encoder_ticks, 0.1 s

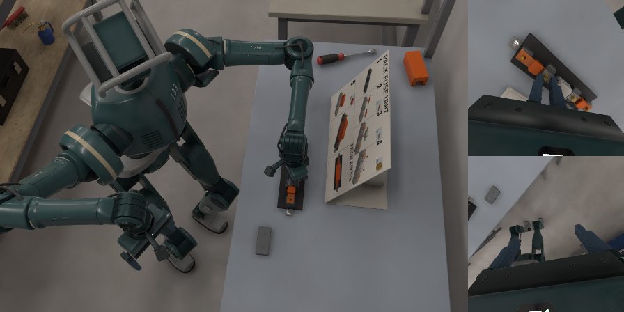R joints -17 129 39 106 -50 94 -144, 373 -297 333, 0 0 -100, 0 -100 0, 110. L joints 87 41 -94 102 -94 85 120, 460 163 66, 0 0 -100, -85 52 0, 14. Torso joints 401. Base. Camera 829 -428 1392, -37 35 -86, 78 62 -8
1856,3515,2491,3252,1483,3117,413,110,3036,2510,983,3206,982,3012,3412,14,401,0,0,2048

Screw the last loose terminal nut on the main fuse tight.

1856,3515,2491,3252,1483,3116,413,110,3025,2510,994,3205,975,3019,3704,14,401,0,0,2048
